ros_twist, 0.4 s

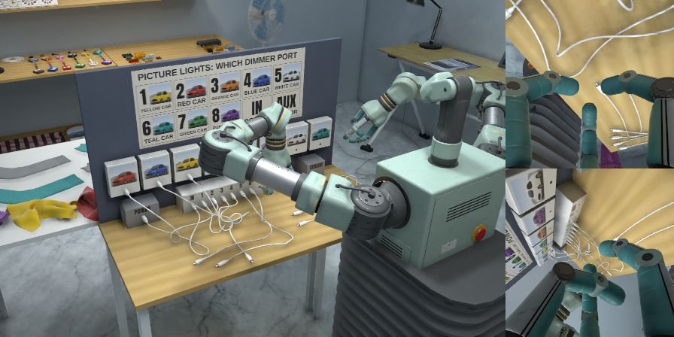R 510 -144 231, 40 56 -72, -91 15 -38, 31, tips 0 28 103, 18 10 146, -18 10 147. L 455 187 143, -1 1 -100, 100 -5 -1, 28, tips 0 22 133, 19 -11 132, -19 -11 132. Base. Camera -649 927 924, 76 -46 -47, -51 -86 0

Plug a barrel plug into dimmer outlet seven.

right_twist: {linear: {x: 0.000, y: -0.002, z: -0.001}, angular: {x: 0.00, y: 0.00, z: 0.00}}
right_gripper: {position: 0.031}
right_thumb: {thumb_x: 0.000, thumb_y: 0.000, thumb_z: 0.000}
right_index: {index_x: 0.000, index_y: 0.000, index_z: 0.000}
right_middle: {middle_x: 0.000, middle_y: 0.000, middle_z: 0.000}
left_twist: {linear: {x: 0.033, y: -0.143, z: -0.133}, angular: {x: 0.00, y: 0.01, z: 0.03}}
left_gripper: {position: 0.028}
left_thumb: {thumb_x: 0.000, thumb_y: 0.000, thumb_z: 0.000}
left_index: {index_x: 0.000, index_y: 0.000, index_z: 0.000}
left_middle: {middle_x: 0.000, middle_y: 0.000, middle_z: 0.000}
cmd_vel: {linear: {x: 0.000, y: 0.000}, angular: {z: 0.000}}
